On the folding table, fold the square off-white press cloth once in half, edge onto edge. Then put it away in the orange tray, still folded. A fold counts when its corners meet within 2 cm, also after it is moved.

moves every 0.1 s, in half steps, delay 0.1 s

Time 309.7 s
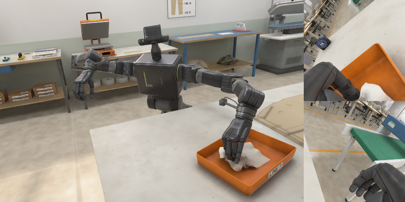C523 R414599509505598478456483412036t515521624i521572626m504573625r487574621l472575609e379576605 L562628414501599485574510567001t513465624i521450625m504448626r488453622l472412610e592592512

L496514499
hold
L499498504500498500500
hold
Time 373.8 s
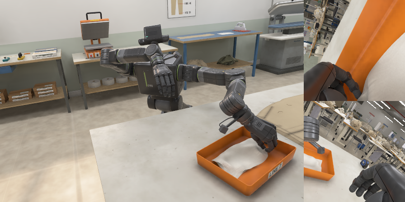C523 R515587477514593466516464408036t515521624i521572626m504573625r487574621l472575609e437562559 L603633432539589523439506579000t515462625i522446621m506457574r490460566l478461560e598589515

L501500504t504478490i498510494
Lt506472487i499510494
hold
Lt507474488i500510494
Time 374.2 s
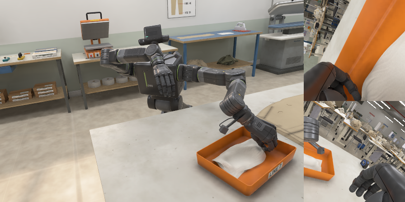C523 R515587477514593466517464408036t515521624i521572626m504573625r487574621l472575609e437562559 L603633432539589524439506579000t514460624i520449619m506457574r490460566l478461560e598589515

Lt507474487
Lt508474487
Li500510494
Lt508475487
Lt508475487
Lt507475487i497510494
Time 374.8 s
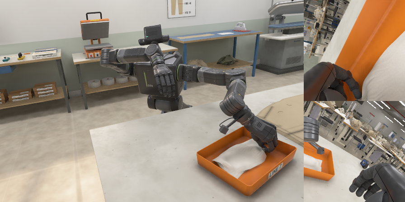C523 R515587477514593466517464408036t515521624i521572626m504573625r487574621l472575609e437562559 L603633432539589523439506579000t516457623i523447617m506457574r490460566l478461560e598589515

Lt507475486i497510494
Lt507475486i498510494
Lt507475487i499510494
hold
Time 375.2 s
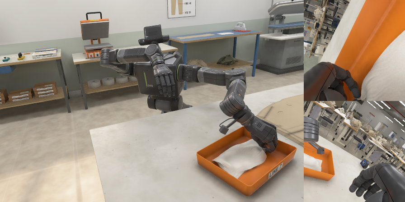C523 R515587477514593466517464408036t515521624i521572626m504573625r487574621l472575609e437562559 L603633432539589523439506579000t516456622i522445617m506457574r490460566l478461560e598589515

L500494502i499510494
L498490502t507477487i500510494
L498486502
L498482502i498510495
